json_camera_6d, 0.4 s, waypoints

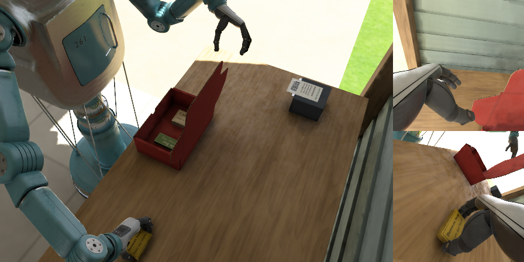R -165 313 871, 20 64 74, 42 -74 52, 70, tips 15 6 125, 21 91 126, 4 91 125. L 107 -265 1006, -14 98 12, -98 -15 12, 66, tips 15 -6 124, 21 -87 125, 4 -88 125. Base. Camera 1689, 0 -58 -81
{"right": {"position": [-0.165, 0.313, 0.871], "rotation": [-0.882, -0.207, 0.423, 0.424, -0.739, 0.523], "gripper": 0.070, "thumb": [0.015, 0.006, 0.125], "index": [0.021, 0.091, 0.126], "middle": [0.004, 0.091, 0.125]}, "left": {"position": [0.107, -0.265, 1.006], "rotation": [-0.133, 0.105, -0.986, -0.981, -0.153, 0.116], "gripper": 0.066, "thumb": [0.015, -0.006, 0.124], "index": [0.021, -0.087, 0.125], "middle": [0.004, -0.088, 0.125]}, "base": [0.000, 0.000, 0.000]}

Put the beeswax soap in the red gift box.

{"right": {"position": [-0.166, 0.273, 0.838], "rotation": [-0.878, -0.212, 0.429, 0.433, -0.734, 0.523], "gripper": 0.055, "thumb": [0.016, 0.022, 0.124], "index": [0.021, 0.080, 0.126], "middle": [0.004, 0.083, 0.124]}, "left": {"position": [0.107, -0.265, 1.006], "rotation": [-0.133, 0.105, -0.986, -0.981, -0.153, 0.116], "gripper": 0.066, "thumb": [0.015, -0.006, 0.124], "index": [0.021, -0.087, 0.125], "middle": [0.004, -0.087, 0.125]}, "base": [0.000, 0.000, 0.000]}
